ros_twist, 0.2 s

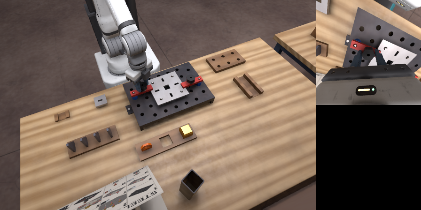R 384 35 887, 0 1 -100, -47 88 1, 39. Base. Camera 909 -76 1522, -53 17 -83, 38 92 -5

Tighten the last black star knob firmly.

twist: {linear: {x: -0.001, y: 0.001, z: -0.001}, angular: {x: -0.01, y: 0.04, z: -1.96}}
gripper: {position: 0.035}
cmd_vel: {linear: {x: 0.000, y: 0.000}, angular: {z: 0.00}}
